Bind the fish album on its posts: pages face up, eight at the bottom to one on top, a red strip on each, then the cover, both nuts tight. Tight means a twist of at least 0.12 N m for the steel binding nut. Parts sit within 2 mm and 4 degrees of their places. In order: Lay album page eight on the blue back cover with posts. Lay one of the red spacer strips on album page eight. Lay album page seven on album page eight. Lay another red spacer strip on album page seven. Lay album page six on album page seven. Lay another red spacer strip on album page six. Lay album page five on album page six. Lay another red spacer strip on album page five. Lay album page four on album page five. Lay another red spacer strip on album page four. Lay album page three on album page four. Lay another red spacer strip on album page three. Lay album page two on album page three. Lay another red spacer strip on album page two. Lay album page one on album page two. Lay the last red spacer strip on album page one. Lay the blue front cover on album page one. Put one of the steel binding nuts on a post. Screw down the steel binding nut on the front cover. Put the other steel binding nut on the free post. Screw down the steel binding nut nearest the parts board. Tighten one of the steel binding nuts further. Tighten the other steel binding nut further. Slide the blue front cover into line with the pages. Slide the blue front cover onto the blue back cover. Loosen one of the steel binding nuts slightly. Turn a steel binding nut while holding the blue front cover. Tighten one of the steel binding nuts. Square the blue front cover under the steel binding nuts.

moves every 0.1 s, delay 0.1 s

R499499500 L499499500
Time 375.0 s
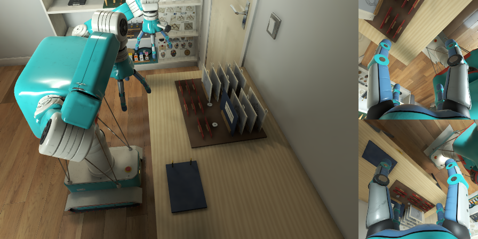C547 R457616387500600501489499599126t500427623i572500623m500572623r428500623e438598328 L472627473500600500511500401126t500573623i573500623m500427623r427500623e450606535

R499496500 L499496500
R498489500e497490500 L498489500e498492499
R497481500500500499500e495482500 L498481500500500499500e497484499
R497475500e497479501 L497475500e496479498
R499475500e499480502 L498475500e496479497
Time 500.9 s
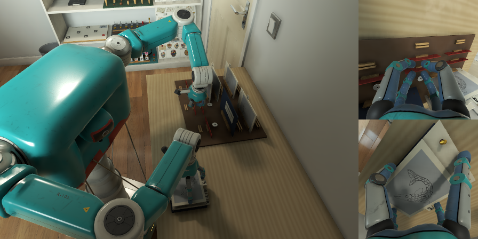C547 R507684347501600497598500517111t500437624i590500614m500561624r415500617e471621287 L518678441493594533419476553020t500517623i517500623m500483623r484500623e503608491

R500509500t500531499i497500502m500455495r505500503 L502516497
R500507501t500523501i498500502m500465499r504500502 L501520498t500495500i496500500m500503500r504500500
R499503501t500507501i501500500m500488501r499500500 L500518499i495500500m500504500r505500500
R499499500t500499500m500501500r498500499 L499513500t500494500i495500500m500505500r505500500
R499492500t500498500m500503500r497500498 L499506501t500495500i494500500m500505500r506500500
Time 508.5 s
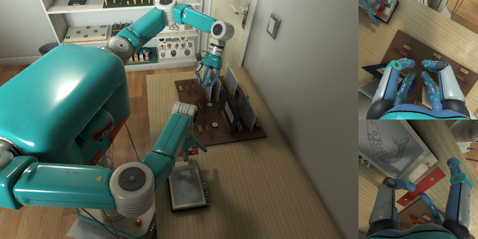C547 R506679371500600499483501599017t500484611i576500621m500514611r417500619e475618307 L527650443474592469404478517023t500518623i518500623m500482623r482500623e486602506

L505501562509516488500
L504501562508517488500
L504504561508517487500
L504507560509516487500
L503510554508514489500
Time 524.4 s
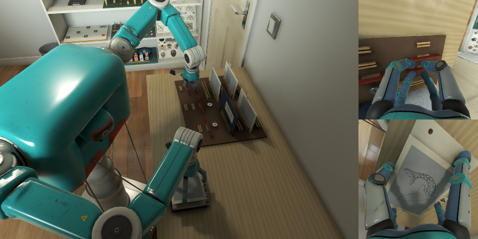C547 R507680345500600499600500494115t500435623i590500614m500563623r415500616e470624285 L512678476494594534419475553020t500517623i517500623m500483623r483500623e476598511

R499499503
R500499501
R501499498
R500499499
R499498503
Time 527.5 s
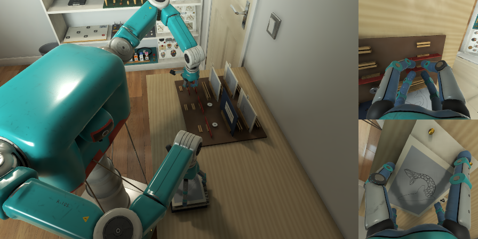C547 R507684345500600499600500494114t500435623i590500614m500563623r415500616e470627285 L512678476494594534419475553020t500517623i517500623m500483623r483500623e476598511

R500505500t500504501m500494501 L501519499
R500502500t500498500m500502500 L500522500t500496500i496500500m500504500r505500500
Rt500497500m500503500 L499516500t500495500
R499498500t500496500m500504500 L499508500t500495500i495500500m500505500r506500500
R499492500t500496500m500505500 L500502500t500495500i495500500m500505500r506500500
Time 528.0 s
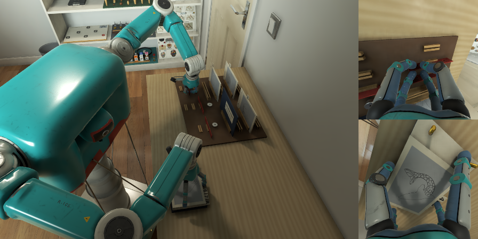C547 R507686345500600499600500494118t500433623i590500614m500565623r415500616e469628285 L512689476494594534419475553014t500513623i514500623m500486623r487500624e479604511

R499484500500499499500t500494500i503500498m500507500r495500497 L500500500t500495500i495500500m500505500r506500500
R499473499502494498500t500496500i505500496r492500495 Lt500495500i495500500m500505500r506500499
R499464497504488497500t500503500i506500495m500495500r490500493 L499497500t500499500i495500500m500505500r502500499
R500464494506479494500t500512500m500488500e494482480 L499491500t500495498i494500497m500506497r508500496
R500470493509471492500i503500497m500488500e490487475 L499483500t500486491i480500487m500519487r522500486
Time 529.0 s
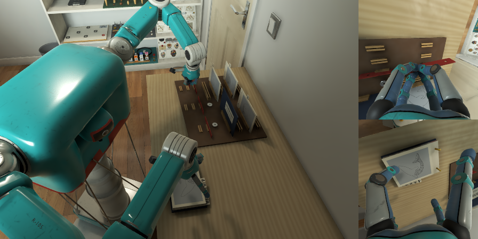C547 R508659341512595529572472563092t500445624i593500611m500550623r405500609e462619268 L511669468491595531417476550000t500506622i507500622m500493622r494500623e477598511

R501474492511464490500t500508499m500488493 L500460438490482508500
R502475493511464491500t500508500m500488490 L502476436488480510500
R501477494511465491500t500508499m500488491 L503489436487479510500
R500484499510469491500t500508497m500489494 L503495438488479510500e531517473
R499492504508473492500t500510493m500496497 L503497439488479510500e527514474
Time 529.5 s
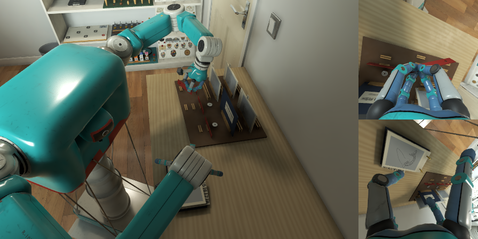C547 R508646337501585552513448584061t500456623i593500611m500531613r405500610e458622262 L512655434469595503408469525000t500506622i507500622m500493622r494500623e495606499

R499498505505483495500t500511490m500496499 L504498439487479509500
R499501505502492498500t500512491 L504498439487479509500
R498501503t500510495 L503497439487479509500
Rt500505500m500497499r499500499 L503497439487479509500
Ri501500499m500489495r501500501 L503498439487479508500
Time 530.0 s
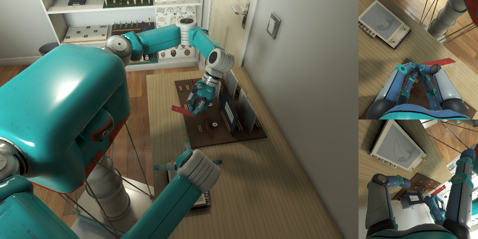C547 R508646339493582557491442581039t500473612i593500611m500526611r405500610e459625264 L514654399458585467411455497000t500506622i506500622m500493622r494500623e507614485

Rt500497500i503500497m500499500r499500499 L503499440487479508500
Rt500502498m500502501 L503499440487479509500
Ri502500498 L503499440487479509500
Rr498500498 L502499441487479508500
L502500445488481507500e506514475
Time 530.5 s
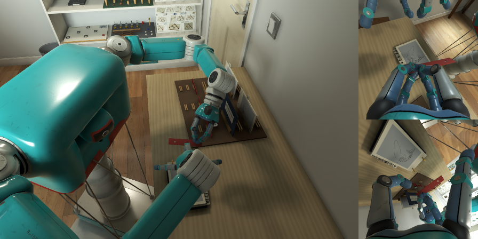C547 R508646339493582557491443581036t500475611i592500612m500524611r405500610e459625264 L516653364465566433426437477000t500506622i506500622m500493622r494500623e514625470

Ri502500498 L502500459491485505500t500479484i470500473m500530473
Ri502500498 L501499473494490503500
Ri502500498 L500499488496495501500
L500499497
hold
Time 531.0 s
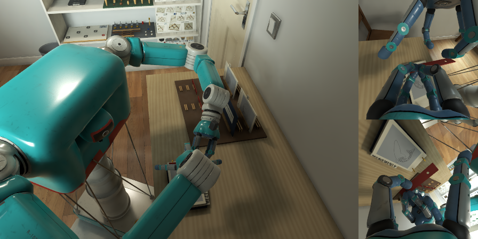C547 R508646339493582557491443581036t500475611i590500614m500524611r406500610e459625264 L517653347475554420437428472000t500506622i506500622m500493622r494500623e516630461

Ri504500497
R499500501
R500504503499500500500
R501508505498501500500i503500497
R500512508i503500497
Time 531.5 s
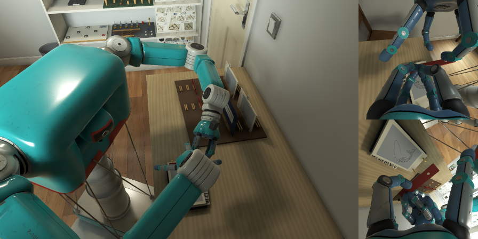C547 R508648340493582556491443582036t500475611i593500611m500524611r406500610e459625265 L517653347475554420436428472000t500506622i506500622m500493622r494500623e516630461

R499513509499501500500t500504500m500496500
R499510507t500505500
R499505504m500495500
Rt500503500m500495500
Rt500503500m500495500
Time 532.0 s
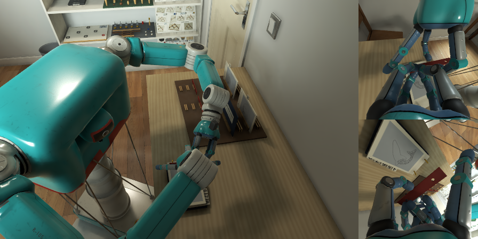C547 R508653343494583555492445583027t500480611i593500612m500520611r406500610e460628267 L517653347475554420436428472000t500506622i506500622m500493622r494500623e516630461

Rt500503500m500495500
Rt500504500m500495500
Rt500504500m500495500
Rt500504500m500495500
Rt500500499m500498499
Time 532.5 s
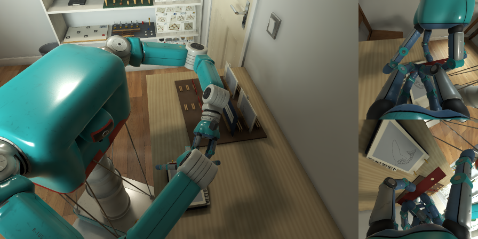C547 R508653343494583555492444583017t500484612i593500612m500515612r405500610e460628267 L517653347475554420436428472000t500506622i506500622m500493622r494500623e516630461

Rt500502497i502500498m500495496r499500499
Rt500503497i501500500m500494495r502500501
Rt500504498i499500501m500493496r503500503
Rt500505498i498500502m500492496r504500503 Lt500480485i469500472m499531472
R499500501t500506497i496500503m500491495r503500502
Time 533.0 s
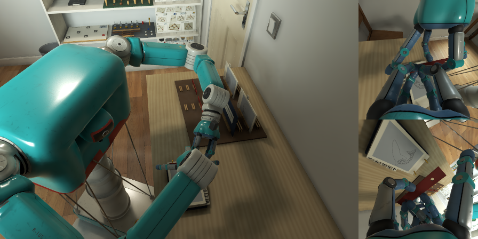C547 R508653343494583555492444583017t500484611i592500612m500514611r409500613e460628267 L517653347475554420436428472000t500506622i506500622m500493622r494500623e516630461

Ri495500504m500490494r504500503
Rt500506496i495500504r506500504
hold
hold
Ri498500501r504500502 Lt500489493i482500488m500518488r518500488
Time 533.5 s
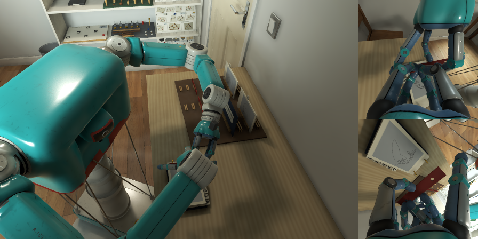C547 R508653343494583555492444583017t500484611i586500617m500514612r416500618e460628267 L517653347475554420436428472000t500506622i506500622m500493622r494500623e516630461

Lt500501500i499500500m500501500r501500500
Rr504500502 Lt500501500i502500500m500499500r499500500
Ri497500502r504500502 Lt500502500i503500500m500497500r498500500
Lt500503499i503500499m500497499r497500499
Ri496500502r504500502 Li503500499m500497499r497500499
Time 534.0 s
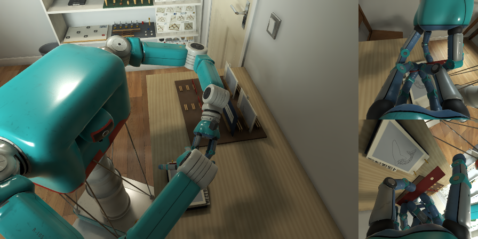C547 R508654343494583555492444583017t500484611i584500618m500514612r421500620e460628267 L517653347475554420436428472005t500509622i509500623m500491623r491500624e516630461

Ri499500500 Lt500503500m500497500
R499498500 Lt500501500i502500500m500498500
Ri498500501 L500496504m500499500r499500500
Ri496500502r501500500 L502492510
L506488521r499500500
L511483535501502499500t500501501i501500501m500500501r499500500
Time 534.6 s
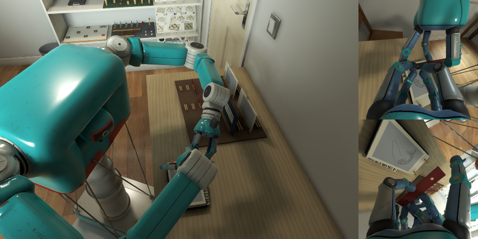C547 R508654343494583555492444583017t500484611i580500620m500514612r424500622e460628267 L517652349475554420436428472010t500511622i512500622m500488622r488500623e516629463

R499501505498499499500 L517484547504507495500t500502501m500499501r499500500
R498506512493499499500i498500501 L524489553507513490500i501500501
R497515524486499498500 L530495555509518487500t500506500i505500500m500495500r494500500
R496524538478497496500 L533499554510521485500i505500500e499483507
R496531546473496495500 L533501552511523484500t500504500m500495500
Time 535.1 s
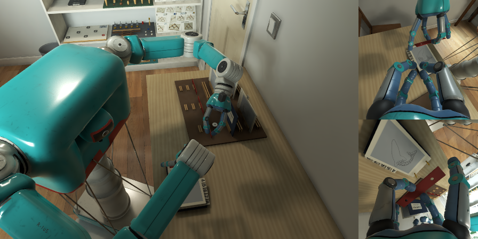C547 R507658349495589546490454588017t500484611i576500622m500514612r424500622e464626272 L529646374470565430423440478014t500514623i514500623m500486623r486500623e512624475

R495536548472497495500 L533501552511523483500
R495536541476498496500e517493565 L533502552512523482500
R496529527484498497500e508498547 L533502552512523482500
R498519514491499498500 L532502551512523483500
R499509505 L532503551513522483500
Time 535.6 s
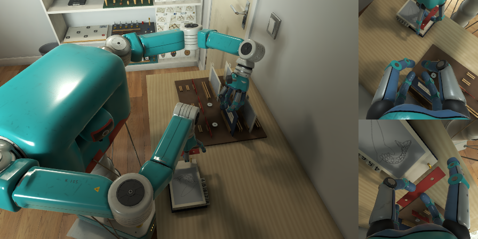C547 R506676370500600503483497599017t500484611i576500622m500514612r424500622e475621304 L547648404470586460405470507023t500518623i518500623m500482623r481500623e512615476

L533504552512522482500
R499499500 L533504552512523482500
L530507550512522483500
L528512546511520485500e496495509
L521514536508515488500
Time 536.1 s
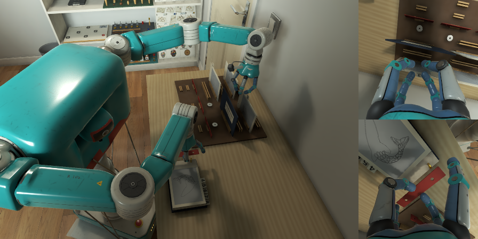C547 R506679371500600500483500599017t500484611i576500622m500514612r424500622e475622306 L565652433489599490410494543023t500518623i518500623m500481623r481500623e511610478

L513509521505509492500
L505503509503505496500
L501500503
hold
hold
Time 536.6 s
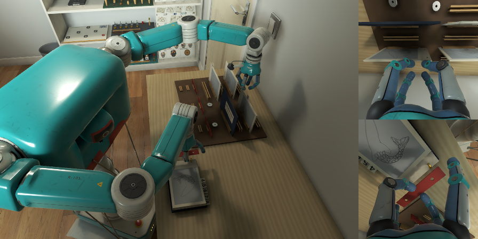C547 R506679371500600500483500599017t500484611i576500622m500514612r424500622e475623306 L573657445500600500418500558023t500518623i518500623m500481623r481500623e510610481

hold
R498500498
R497502495501501501500
R496503491
R495504491501501501500
R497503494501501501500
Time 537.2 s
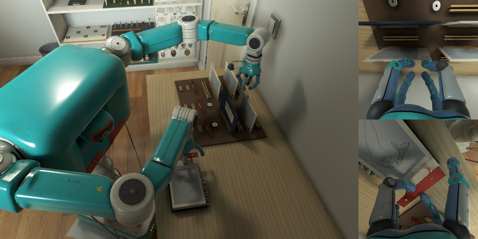C547 R505681368499600501484499599017t500484611i576500622m500514612r424500622e474624303 L573657444500600500418500557023t500518623i518500623m500481623r481500623e510610481

R499500497
R500499498
R500501498
R499501501
R499500504
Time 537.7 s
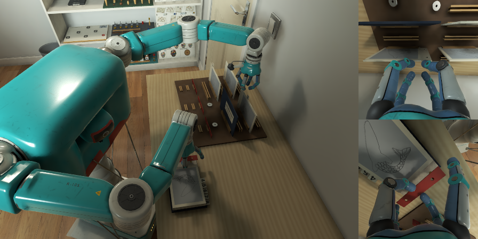C547 R505682366499600502485498599017t500484611i576500622m500514612r424500622e474625301 L572657444500600500418500557023t500518623i518500623m500481623r481500623e510610481

R499499502
R499499498
R498500499
R498500502
R498500501
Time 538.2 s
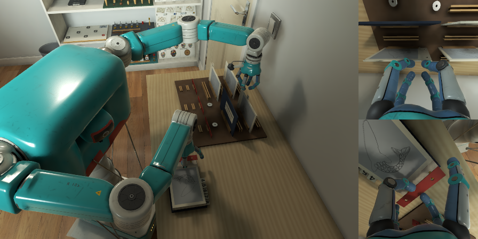C547 R504682367499600502485498599017t500484611i576500622m500514611r424500622e474625301 L572657444500600500418500557023t500518623i518500623m500481623r481500623e510610481

R499500498
R499501498
R500501501
hold
hold
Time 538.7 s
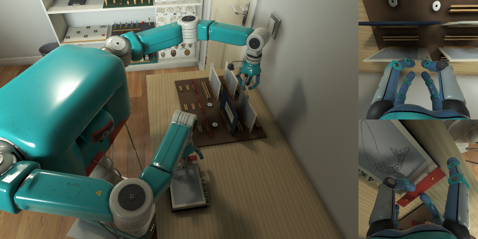C547 R504683367498600502485498599017t500484611i576500622m500514612r424500622e474626301 L572657444500600500418500557023t500518623i518500623m500481623r481500623e510610481

hold
R500501500
R500503500
R501503499
R501501499
R500500501
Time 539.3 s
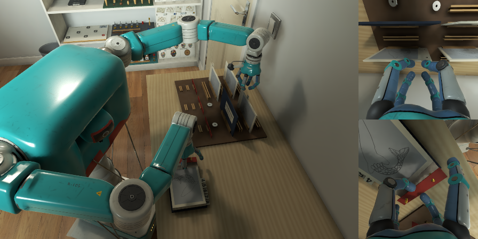C547 R504685367498600502485498599017t500484611i576500622m500514612r424500622e474627301 L572657445500600500418500557023t500518623i518500623m500481623r481500623e510610481

R500500503
R500500501e500497502
R500499498
R499498500
R498499502
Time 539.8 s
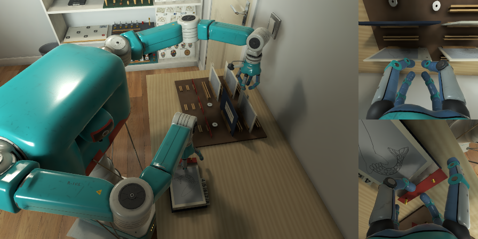C547 R504685367499600502485498599017t500484611i576500622m500514612r424500622e474626302 L572657445500600500418500557023t500518623i518500623m500481623r481500623e510610481

R499499500
R499498498
R499499499
R499500501
hold
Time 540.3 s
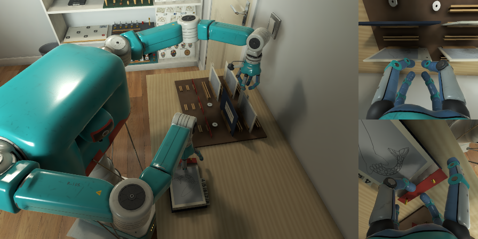C547 R504685367499600502485498599017t500484611i576500622m500514612r424500622e474626301 L572657444500600500418500557023t500518623i518500623m500481623r481500623e510610481

hold
hold
R500496501
R500494500
R499496499
R498499498
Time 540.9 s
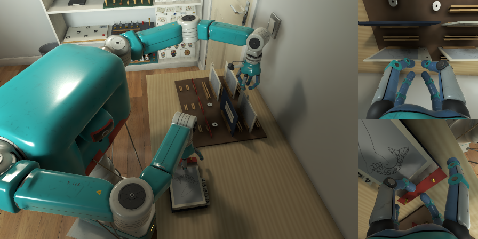C547 R504685367499600502485498599017t500484611i576500622m500514612r424500622e474626302 L572657445500600500418500557023t500518623i518500623m500481623r481500623e510610481

R498500501
R499500503
R500500501
R500499498
R500499500
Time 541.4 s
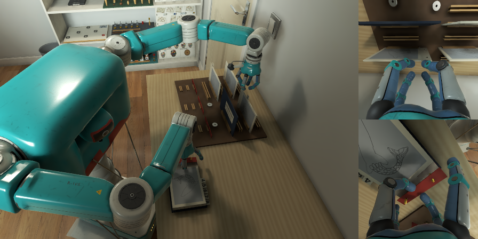C547 R504685367499600502485498599017t500484611i576500622m500514612r424500622e474626302 L572657445500600500418500557023t500518623i518500623m500481623r481500623e510610481

R500499503
R501499501
R501499498
R500500498
R499500500
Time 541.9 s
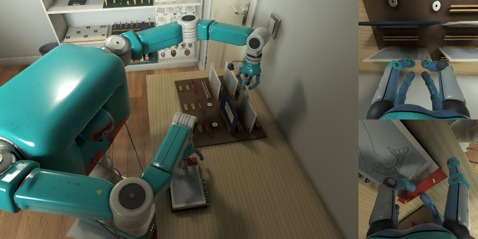C547 R504685367498600502485498599017t500484611i576500622m500514612r424500622e474626302 L572657445500600500418500557023t500518623i518500623m500481623r481500623e510610481

hold
R499499501
hold
hold
hold
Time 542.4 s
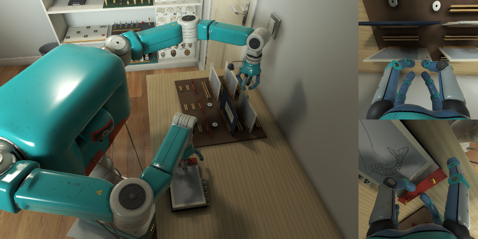C547 R504686367499600502485498599017t500484611i576500622m500514612r424500622e474626302 L572657444500600500418500557023t500518623i518500623m500481623r481500623e510610481

Rt500506497m500490493
R499497500
R499495500
R500495500
R501497499
R500499499
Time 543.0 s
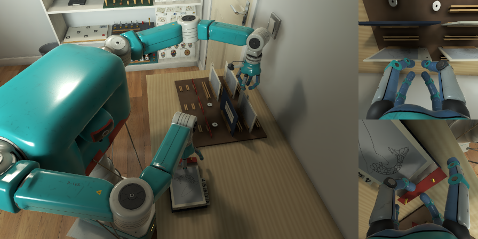C547 R504685367499600502485498599017t500484612i576500622m500514611r424500622e474626302 L572657444500600500418500557023t500518623i518500623m500481623r481500623e510610481

R500500502
R499500502
R499499499
R498499498
R498499501
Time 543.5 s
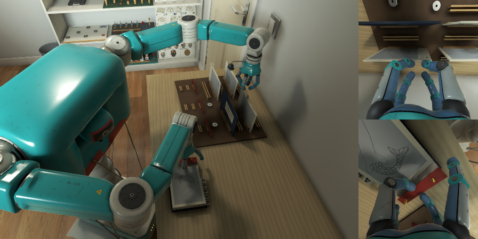C547 R504685367499600502485498599017t500484612i576500622m500514611r424500622e474626302 L573657445500600500418500557023t500518623i518500623m500481623r481500623e510610481

R498499501
R498499499
R498499498
R499500500t500507495m500491494
R500500501
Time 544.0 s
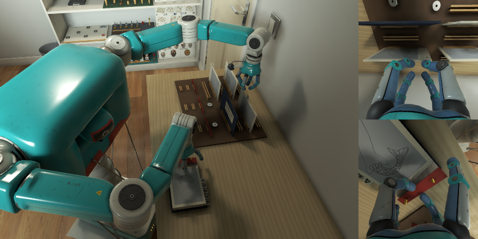C547 R504685367499600502485498599017t500484612i576500622m500514611r424500622e474626301 L573657445500600500418500557023t500518623i518500623m500481623r481500623e510610481

hold
hold
R499498500
R498498499
R498499499
hold
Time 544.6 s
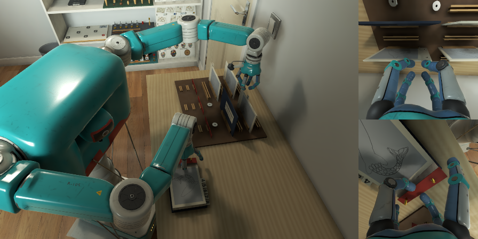C547 R504685367499600502485498599017t500484612i576500622m500514611r424500622e474626301 L573657445500600500418500557023t500518623i518500623m500481623r481500623e510610481

R499501500
hold
R499501500
hold
hold
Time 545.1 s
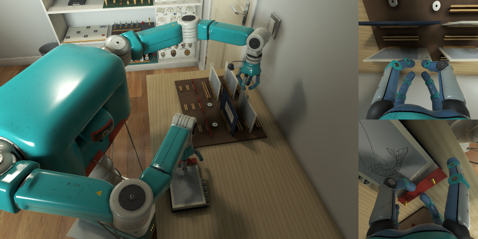C547 R504686367499600502485498599017t500484612i576500622m500514611r424500622e474627301 L572657445500600500418500557023t500518623i518500623m500481623r481500623e510610481

hold
R499501500t500511492i502500499m500485490r498500499 L499506500
R499503500t500510492m500486490 L499514500500499500500
R499503500t500504498i501500500m500495497r499500500 L498519500
Rt500499500i499500500m500501500r501500501 L498520500t500497500i496500500m500503500r503500500
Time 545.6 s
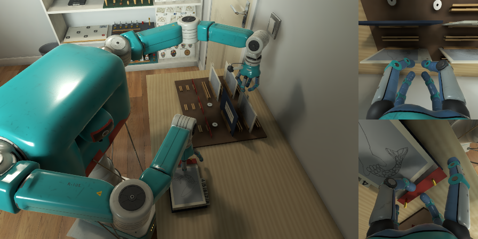C547 R504687367499600502485498599017t500484612i577500621m500514612r423500621e473628302 L572660445500600500418500557023t500518623i518500623m500481623r481500623e510611481

Rt500497500m500502500 L499516500t500496500m500504500r504500500
R499498501t500496500m500504500 L499508500t500496500i495500500m500504500
R499493501t500492500i506500497m500508500r495500497 L499502500t500496500i495500500m500505500r504500500
R499485500500501500500t500493500i511500494m500509500r489500494 Lt500496500i495500500m500505500r504500500
R500470497502504499500i512500493r488500493 Lt500496500i495500500m500505500r504500500
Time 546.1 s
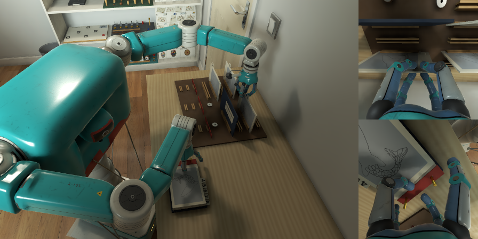C547 R504687367499600502485498599025t500480612i577500621m500518611r423500622e473627302 L572668444500600500418500557015t500513623i513500623m500485623r485500623e509614482

R501457494506509498500t500499499i511500493m500503500r489500493 L499497500t500496500i495500500m500505500r505500500
R502455488512517496500t500493500i510500493m500509501r490500492 L499490500t500496500i494500500m500501500r505500500
R502460483517524494500t500490505i508500494m500516509r492500494e489491454 L498480500t500499499i497500498m500503498r502500499
R502461480520529493500t500480511m500524511r494500495 L497464500t500491494i484500490m500516490r514500491
R502460480521531493500t500475510i503500497m500526509 L497450500t500482487i473500478m500528479r526500480
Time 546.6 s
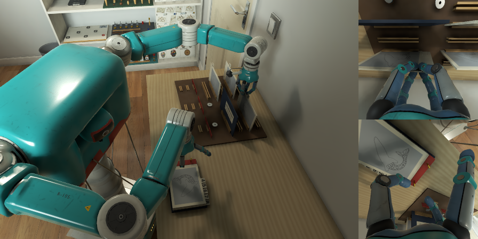C547 R505667362507598518509481598047t500470613i593500611m500530614r407500611e471621287 L572664444500600500418500557008t500510623i509500625m500488624r489500624e509613482

R502460479521531493500t500474506m500527504 L496442500t500478483i467500470m500533472r531500473
R503461479522531493500t500472502m500525501 L496441500500500501500t500479484i468500472m500532474r530500475
R505464482522530493500m500518500 L495444497t500480485e501473490
R507468485521529494500 L492451493499499502500r529500476e500472490
R508479491517524495500t500496499 L484467484497496505500t500480486e499475492
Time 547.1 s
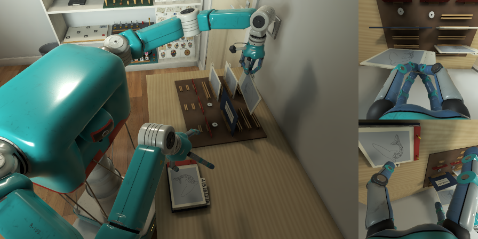C547 R508646351539582543553442562126t500431624i596500608m500570624r404500609e460622265 L571635444499600500418499557003t500507621i508500622m500491622r491500621e510600478

R509489497512517496500 L477484472496495508500e499482493
R507496501506509498500 L473497464495493511500e502492492
R503499502502503499500 L470504458494492513500e504501492
R501500501t500501500 L468506457494492513500e506507492
L468506457494492513500e505509493
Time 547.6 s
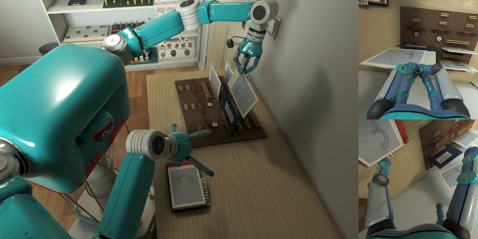C547 R512640349555570544562429534126t500427623i596500608m500573623r404500608e457625262 L558627427483598492413489548003t500507621i508500622m500491622r491500621e510593474

L468507457494492513500e505508492
L468507457494492513500
L468507457494492513500
L468507457494492512500
L468507458494492512500
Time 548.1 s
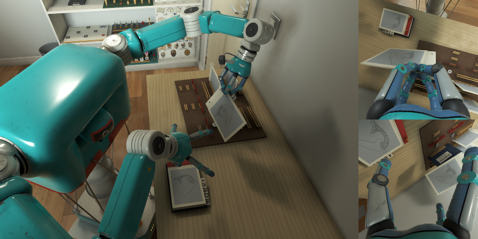C547 R512640349555570545562429534126t500428623i596500608m500573623r404500608e457625262 L540631403463590477411472536003t500507621i508500622m500491622r491500621e514598469

L468507457494492513500
L468507457494492513500
L469507459494492512500
L474506466494493510500
L480504475496495508500
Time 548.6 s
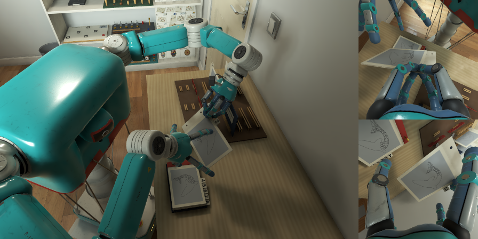C547 R512640349555570544562429534126t500428623i596500608m500573623r404500608e457625262 L522636378448576461415455526003t500507621i508500622m500491622r491500621e517606463

L489501487498497504500
L496499496499499501500
hold
hold
R499501502501503503500
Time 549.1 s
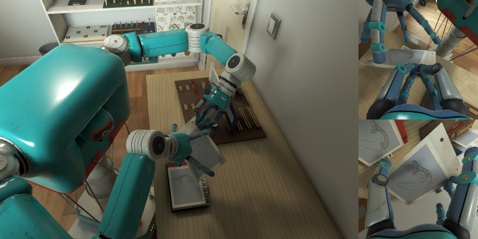C547 R512640349555570544562429534126t500428623i596500608m500573623r404500608e457625262 L517637371445571456417450524003t500507621i508500622m500491622r491500621e518609461

R500505504502505505500
R503509507502505506500
R505511508502504505500t500504500m500496500
R505510507501502503500t500505500m500495500
R504507505t500505500
